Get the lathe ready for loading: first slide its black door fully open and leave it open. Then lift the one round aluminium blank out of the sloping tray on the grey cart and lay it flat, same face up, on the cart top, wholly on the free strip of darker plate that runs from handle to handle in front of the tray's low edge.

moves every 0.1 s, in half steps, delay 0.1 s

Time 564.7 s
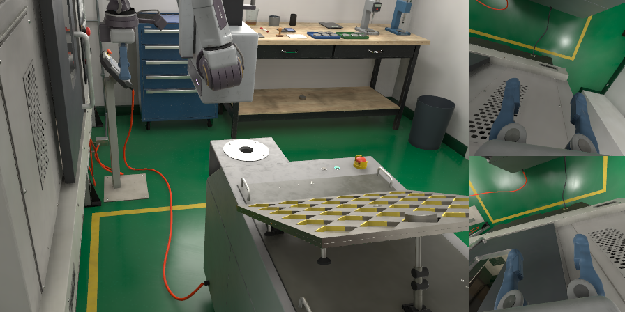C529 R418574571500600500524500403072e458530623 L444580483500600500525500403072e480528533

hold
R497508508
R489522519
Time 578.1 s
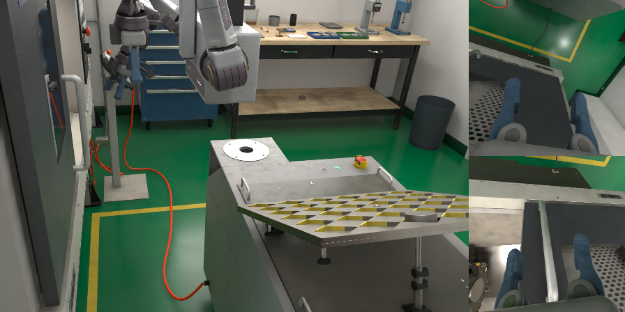C529 R412628570462588473560502420072e414552628 L454580478500600500533500405072e486528530

B501506559
B500507565
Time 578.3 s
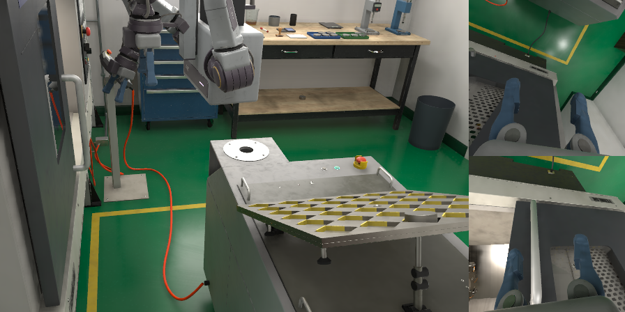C529 R414628562464588470566502425072e411552620 L463580474500600500540500408072e491528528

R502500501 B500507571
B500507576
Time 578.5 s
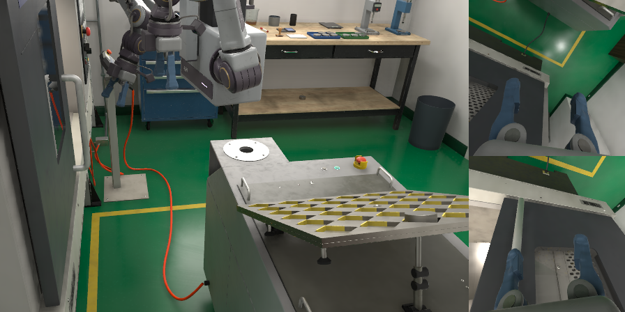C529 R417628553467588467573502432072e409552610 L475580470500600500549500413072e498528527

B500508580
B500508583
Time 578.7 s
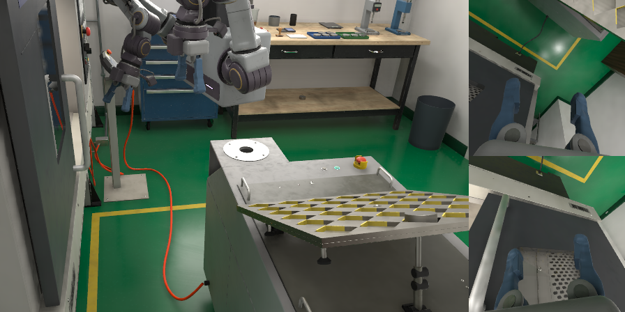C529 R422627543471588463580502441072e408552598 L489580468500600500558500419072e506528526

B500508584
B500508585
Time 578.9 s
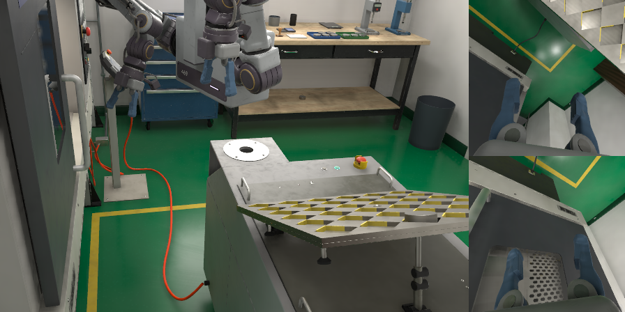C529 R429627533476588460587502451072e408552586 L504580466500600500568500427072e514528527

B501509584
B501508583
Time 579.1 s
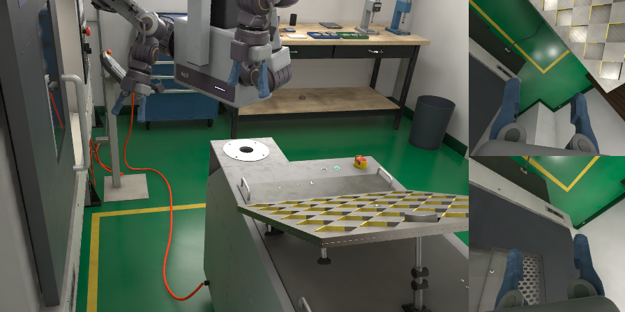C529 R437627524481588457593502462072e409552574 L520580467500600500577500436072e522528528

B500508579
B500507575
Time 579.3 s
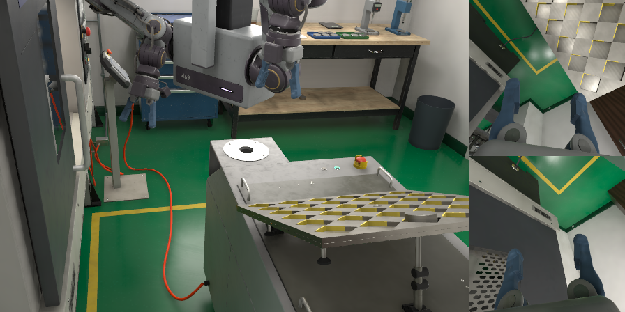C529 R446627516486588455596502474072e412552562 L535580469500600500584500445072e530528530

B500507571
B500506565
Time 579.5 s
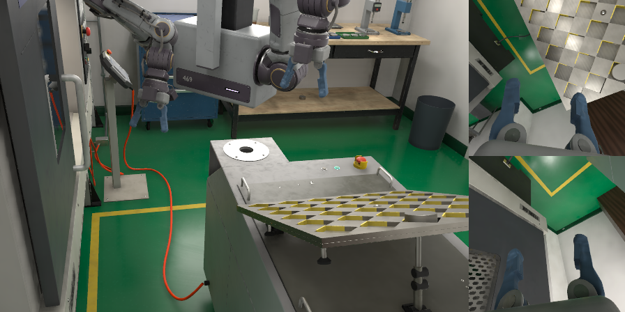C529 R455628510491588454599502484072e416552552 L548580473500600500589500455072e536528533

B500506558
B501505551
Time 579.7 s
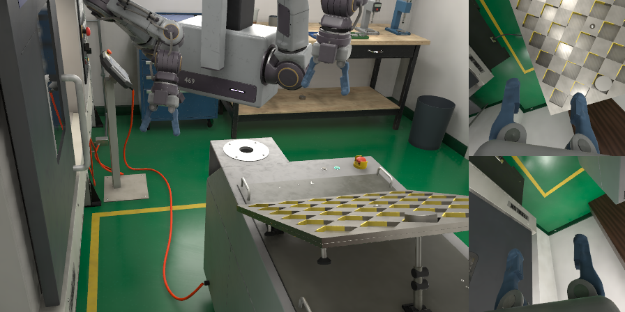C529 R464628504496588453600502495072e420552545 L561580478500600500594500465072e541528536

B501504543
B500503534
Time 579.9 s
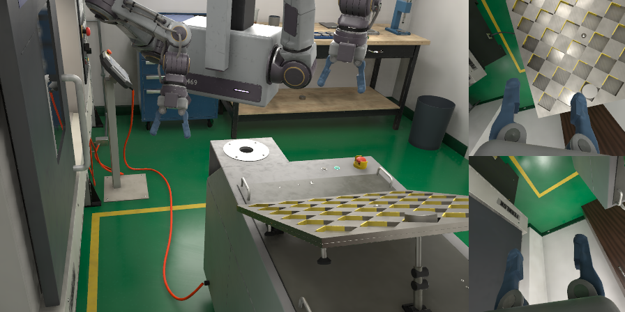C529 R469627502499588453600502501072e423552539 L567580481500600500595500470072e545528538

B500503524
B500502515
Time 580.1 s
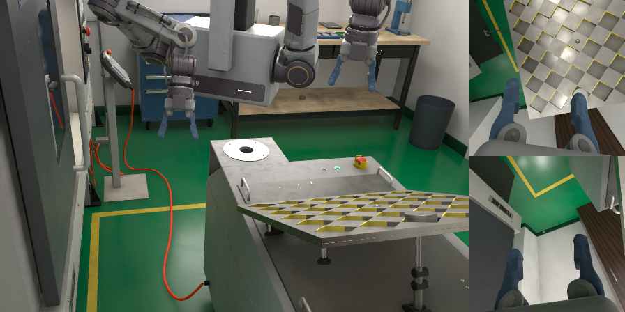C529 R473627501501588453600502505072e425552536 L572580484500600500597500474072e547528539

hold
hold
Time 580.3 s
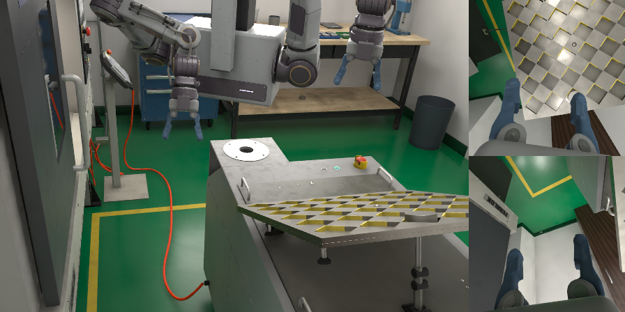C529 R475627500502588453600502507072e426552535 L574580485500600500597500476072e548528540

hold
hold
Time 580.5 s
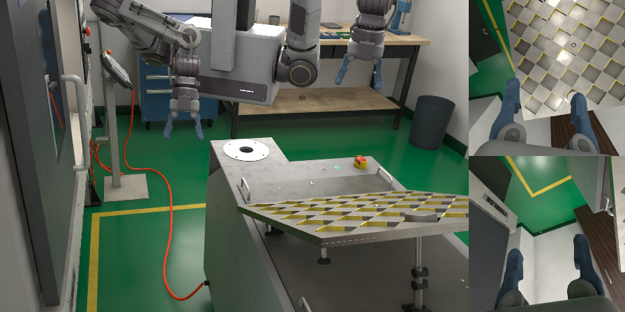C529 R475627500502588453600502507072e426552535 L574580485500600500597500476072e548528540

L501502498
L509512487496496499500
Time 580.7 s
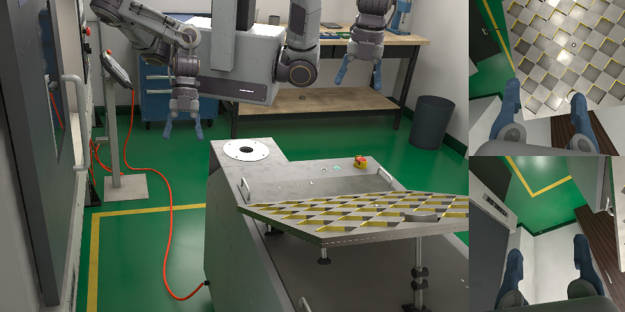C529 R475627500502588453600502507072e426552535 L574580485500600500597500476072e547528540

L523524472490492500500
L540542452483484500500
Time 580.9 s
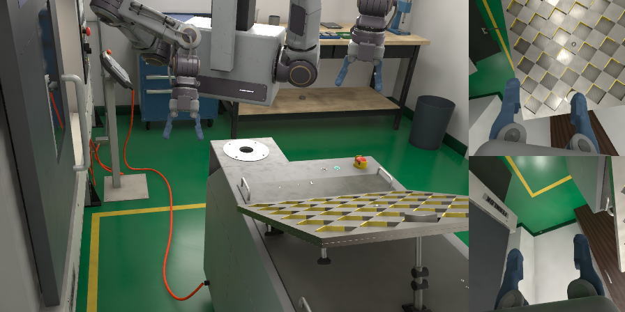C529 R475627500502588453600502507072e426552535 L576581483500600498598500478072e547529538

L553558434476476500500
L567570422468470499500
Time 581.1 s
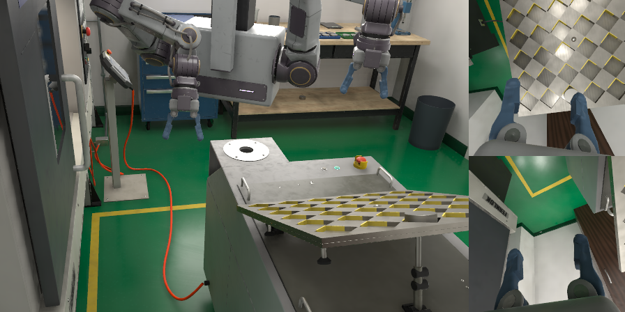C529 R475627500502588453600502507072e426552535 L579586478500600492599499484072e547530534

L573574417465468497500
L574576415465468497500
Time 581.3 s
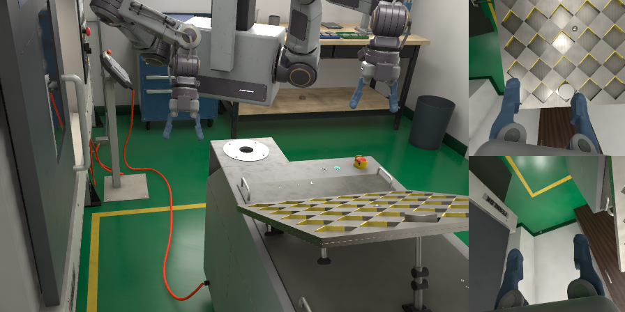C529 R475627500502588453600502507072e426552535 L585592471501599483600498493072e548532528

L570578415464468496500
L567582415462468497500
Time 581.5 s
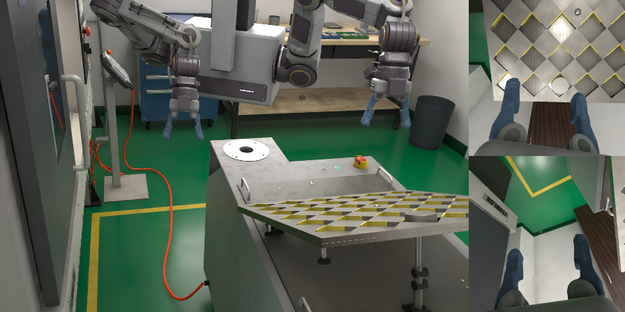C529 R475627500502588453600502507072e426552535 L591599464503597474600497503072e551535523

L564584416462468497500
L562586419465470497500
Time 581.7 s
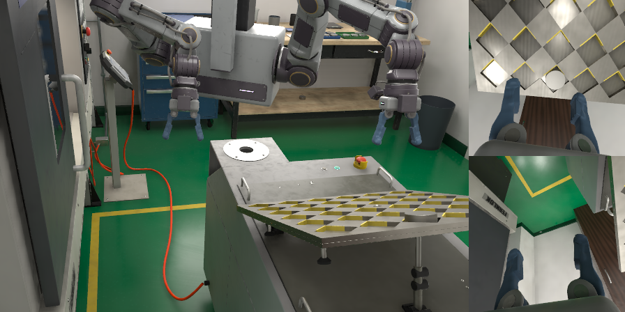C529 R475627500502588453600502507072e426552535 L597606456506593465599498512072e553538518

L555584424470474498500
L542572439478482499500
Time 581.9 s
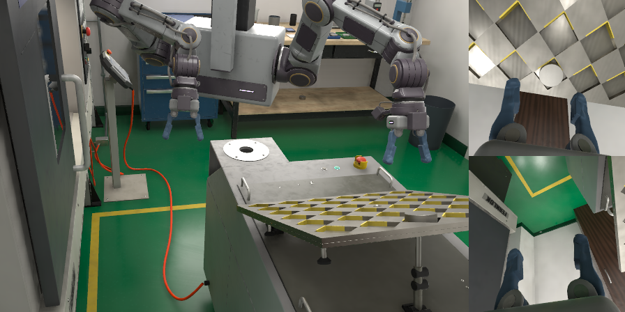C529 R475627500502588453600502507072e426552535 L601614450510590457598499520072e557542513

L529556457
L515534476
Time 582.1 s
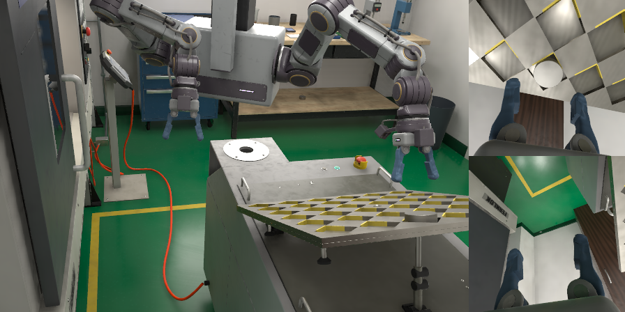C529 R475627500502588453600502507072e426552535 L604619445511588454597500524072e560546509

L505518489
hold
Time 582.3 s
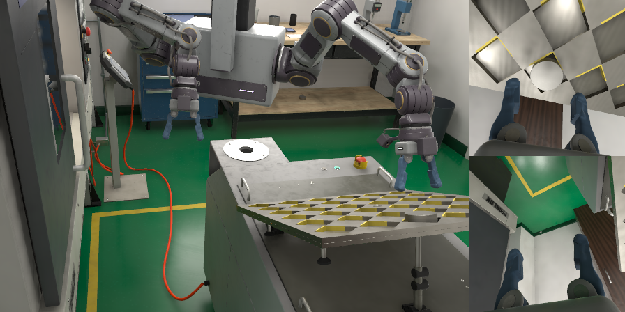C529 R475627500502588453600502507072e426552535 L605621444512588453597500524072e560547508

hold
hold
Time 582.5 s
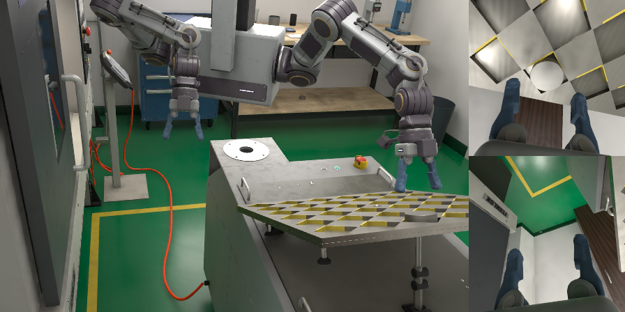C529 R475627500502588453600502507072e426552535 L605621444512587453597500524072e560547508

L502512494
L504526488
L507542480
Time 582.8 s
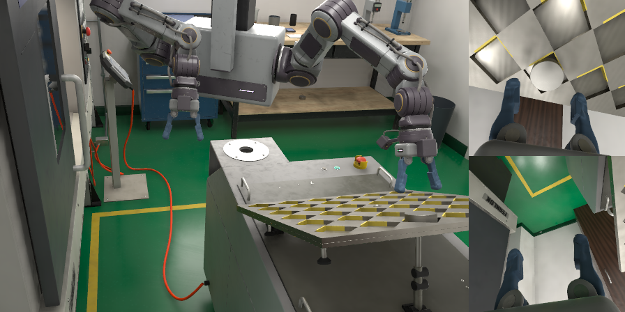C529 R475627500502588453600502507072e426552535 L605622443512587453597500524072e561548507

L509548477
L508546476
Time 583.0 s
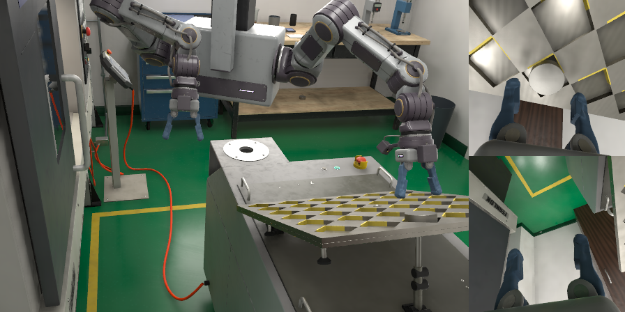C529 R475627500502588453600502507072e426552535 L606626442512588453597500524072e562551505

L507538478498500499500
L505530484
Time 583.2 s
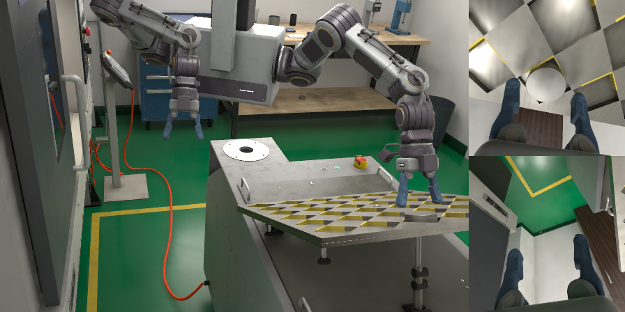C529 R475627500502588453600502507072e426552535 L606630440512588453597500524072e564554503

L504522488
L503514492
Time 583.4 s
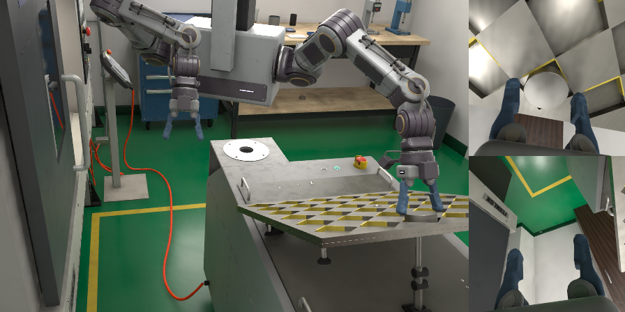C529 R475627500502588453600502507072e426552535 L607632438512587453597500524072e564555502

hold
hold
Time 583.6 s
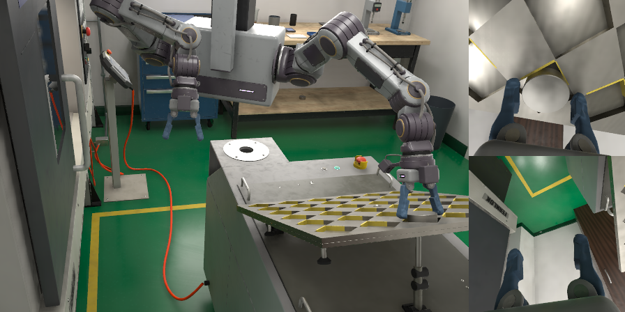C529 R475627500502588453600502507072e426552535 L607634437512587453597500524072e565556502

L500500500500500500460
L500500500500500500460
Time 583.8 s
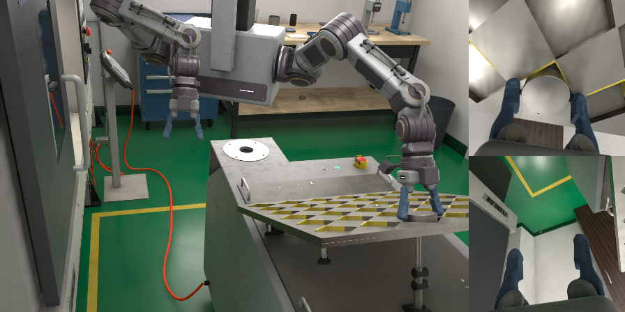C529 R475627500502588453600502507072e426552535 L607634437512587453597500524072e565556502

L500500500500500500460
L500500500500500500460
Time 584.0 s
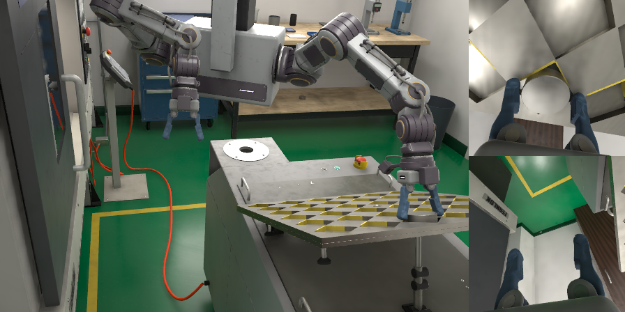C529 R475627500502588453600502507072e426552535 L607634437512587453597500524064e565556502

L502500501500500500460
L502500501500500500490
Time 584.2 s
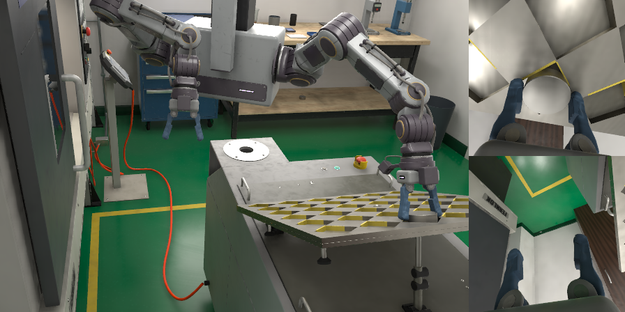C529 R475627500502588453600502507072e426552535 L607634437512587453597500524063e565556502

L502500501500500500490
L502500501500500500490
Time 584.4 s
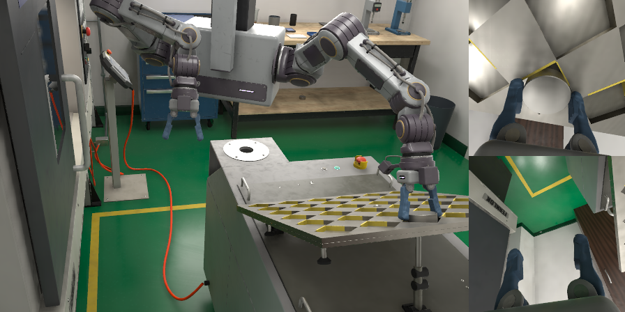C529 R475627500502588453600502507072e426552535 L607634437512587453597500524063e565556502

hold
hold
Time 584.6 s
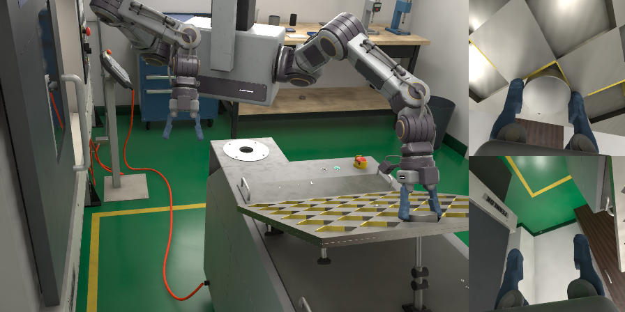C529 R475627500502588453600502507072e426552535 L607634437512587452597500524063e565556502

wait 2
L500488507
L495472516
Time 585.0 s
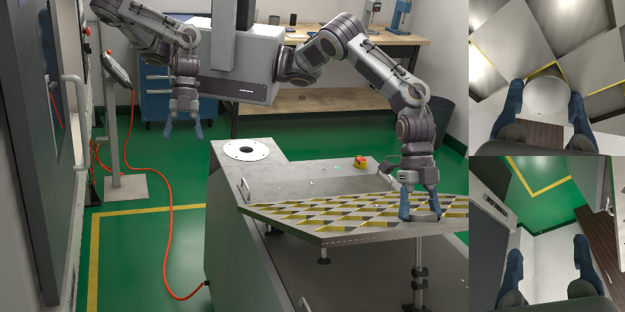C529 R475627500502588453600502507072e426552535 L607633438512587452597500524063e565556502

L492452534
L490444555
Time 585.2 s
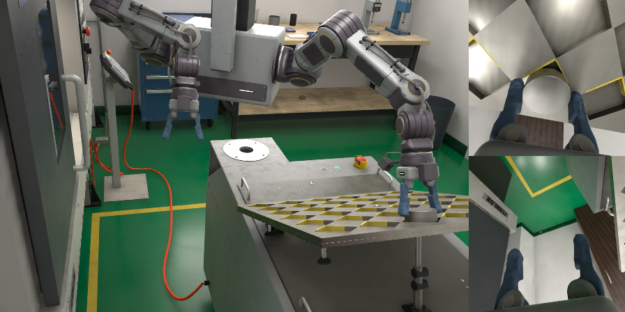C529 R475627500502588453600502507072e426552535 L606630440512587452597500524063e563553504

L490456585504500501500e463448537
L490480612509500501500
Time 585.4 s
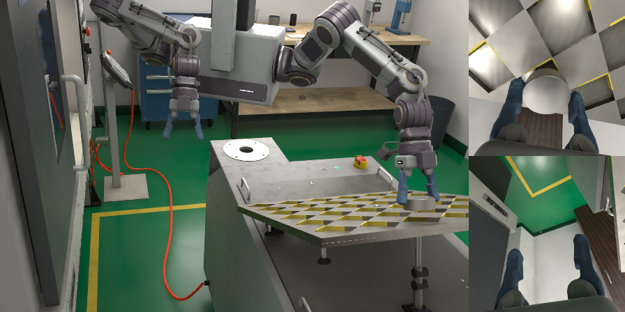C529 R475627500502588453600502507072e426552535 L606625446512587453597500524063e560548507

L492512630515500503500
L495534635519500504500
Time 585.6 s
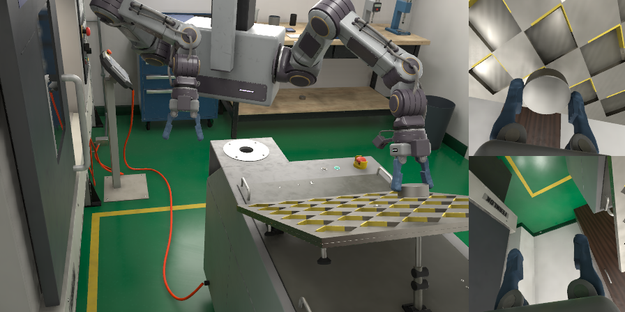C529 R475627500502588453600502507072e426552535 L605625457512589455597499524063e557545510

L495552635522500507500
L495558632524500508500
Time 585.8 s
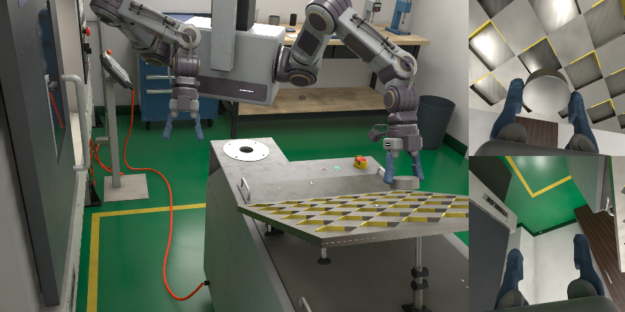C529 R475627500502588453600502507072e426552535 L605629468511591461597499524063e557543511

L495566630524500508500
L495570630524500508500
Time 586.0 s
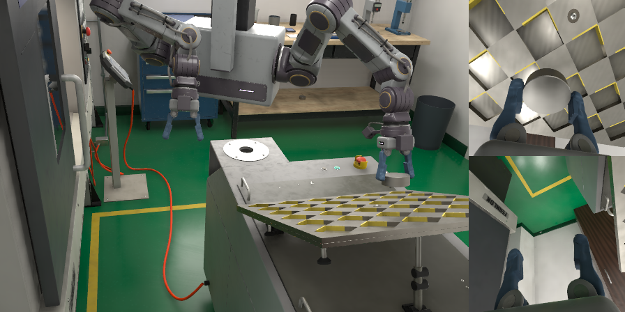C529 R475627500502588453600502507072e426552535 L604636482508595469597500524063e558543512

L493574629524500508500
L493572629522500507500
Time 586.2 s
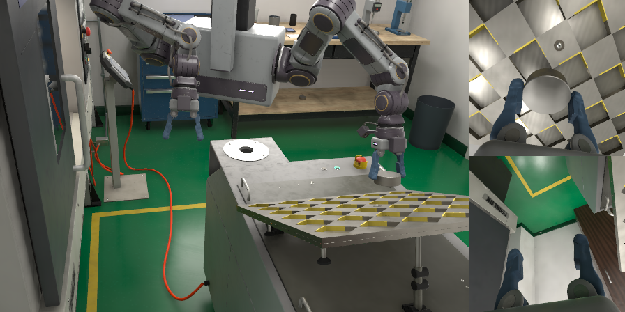C529 R475627500502588453600502507072e426552535 L604641490506596473597500524063e561545510

L495570630524500505500e542534476
L497568629524500505500
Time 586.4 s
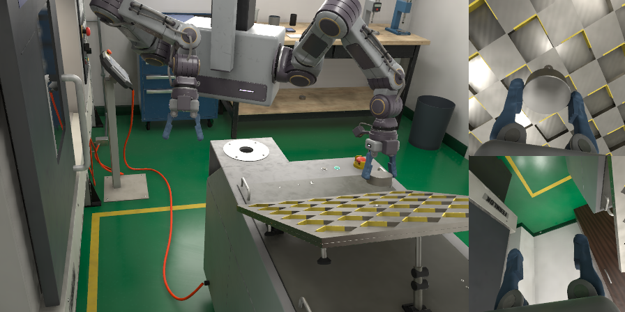C529 R475627500502588453600502507072e426552535 L604647501505598480597500524063e565547509

L496566631524500505500
L495566632522500507500
